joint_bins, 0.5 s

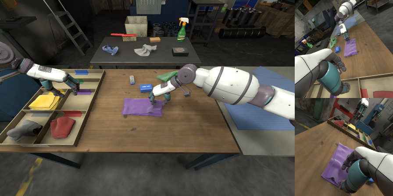R joints 88 49 -77 109 88 -54 -30, 622 -73 858, 0 0 -100, 13 99 0, 37, tips 21 29 154, 30 87 155, 6 87 155. L joints 93 84 -72 109 115 -61 -53, 588 410 987, 0 0 -100, -35 94 -1, 41, tips 21 -27 154, 30 -89 155, 6 -89 155. Torso joints 458. Base. Head 0 50. Camera 204 0 1411, 64 0 -77, 0 -100 0

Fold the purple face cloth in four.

124 126 124 123 125 135 123 80 128 128 128 128 128 128 128 128 128 126 137 131 123 132 127 126 88 128 128 128 128 128 128 128 128 128 128 128 128 128 128 128
